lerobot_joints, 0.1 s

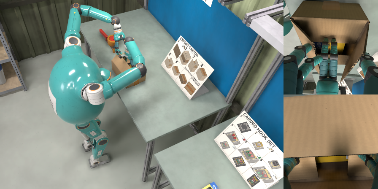R joints 100 13 -75 77 91 -89 -11, 402 124 113, 0 -1 -100, -9 100 -1, 100, tips 0 -59 145, 12 58 147, -12 58 146. L joints 85 91 -76 117 -57 60 43, 396 221 182, 5 -50 -86, 100 9 0, 81, tips 0 64 150, 12 -44 154, -12 -23 151. Torso joints 486. Base. Camera -226 -1187 1571, 32 54 -78, 89 -44 6
{"right_j1.pos": 99.7, "right_j2.pos": 12.8, "right_j3.pos": -74.9, "right_j4.pos": 76.9, "right_j5.pos": 91.3, "right_j6.pos": -88.6, "right_j7.pos": -11.1, "right_grip.pos": 79, "right_thumb_x.pos": 0.0, "right_thumb_y.pos": -59.1, "right_thumb_z.pos": 145.4, "right_index_x.pos": 11.5, "right_index_y.pos": 58.1, "right_index_z.pos": 146.8, "right_middle_x.pos": -11.5, "right_middle_y.pos": 58.2, "right_middle_z.pos": 146.1, "left_j1.pos": 85.5, "left_j2.pos": 90.5, "left_j3.pos": -75.9, "left_j4.pos": 116.7, "left_j5.pos": -57.3, "left_j6.pos": 60.1, "left_j7.pos": 42.7, "left_grip.pos": 64, "left_thumb_x.pos": 0.0, "left_thumb_y.pos": 64.4, "left_thumb_z.pos": 150.1, "left_index_x.pos": 11.5, "left_index_y.pos": -43.6, "left_index_z.pos": 154.1, "left_middle_x.pos": -11.5, "left_middle_y.pos": -23.4, "left_middle_z.pos": 151.0, "t1.pos": 486.4, "forward.pos": 0.0, "left.pos": 0.0, "turn_left.pos": 0.0}

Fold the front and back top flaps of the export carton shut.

{"right_j1.pos": 99.5, "right_j2.pos": 12.9, "right_j3.pos": -75.0, "right_j4.pos": 77.0, "right_j5.pos": 91.2, "right_j6.pos": -88.4, "right_j7.pos": -11.2, "right_grip.pos": 78, "right_thumb_x.pos": 0.0, "right_thumb_y.pos": -56.9, "right_thumb_z.pos": 145.7, "right_index_x.pos": 11.5, "right_index_y.pos": 58.4, "right_index_z.pos": 146.9, "right_middle_x.pos": -11.5, "right_middle_y.pos": 58.2, "right_middle_z.pos": 146.4, "left_j1.pos": 84.9, "left_j2.pos": 90.0, "left_j3.pos": -76.2, "left_j4.pos": 116.7, "left_j5.pos": -57.7, "left_j6.pos": 59.5, "left_j7.pos": 42.5, "left_grip.pos": 61, "left_thumb_x.pos": 0.0, "left_thumb_y.pos": 63.4, "left_thumb_z.pos": 150.6, "left_index_x.pos": 11.5, "left_index_y.pos": -41.1, "left_index_z.pos": 154.1, "left_middle_x.pos": -11.5, "left_middle_y.pos": -26.6, "left_middle_z.pos": 151.5, "t1.pos": 486.0, "forward.pos": -0.1, "left.pos": 0.0, "turn_left.pos": 0.0}
